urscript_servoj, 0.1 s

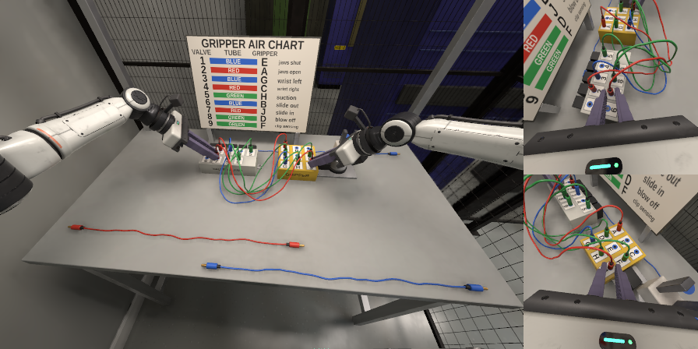R joints 91 54 -106 94 94 -36 -6, 601 -194 934, 45 44 -77, 69 -72 -1, 20. L joints 80 31 -84 49 119 -66 -67, 650 149 935, 15 -61 -78, -97 -23 0, 20. Torso joints 390. Camera 149 -3 1359, 68 -2 -73, -3 -100 0
servoj([1.5884, 0.9356, -1.8490, 1.6363, 1.6445, -0.6217, -0.1117]) # right
rq_move(216) # right
servoj([1.3936, 0.5348, -1.4731, 0.8582, 2.0710, -1.1568, -1.1769]) # left
rq_move(216) # left
set_torso([0.390])

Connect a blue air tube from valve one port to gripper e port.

servoj([1.6099, 0.9573, -1.8477, 1.6656, 1.6409, -0.6509, -0.0992]) # right
rq_move(200) # right
servoj([1.4047, 0.5553, -1.4714, 0.8849, 2.0688, -1.1649, -1.1635]) # left
rq_move(200) # left
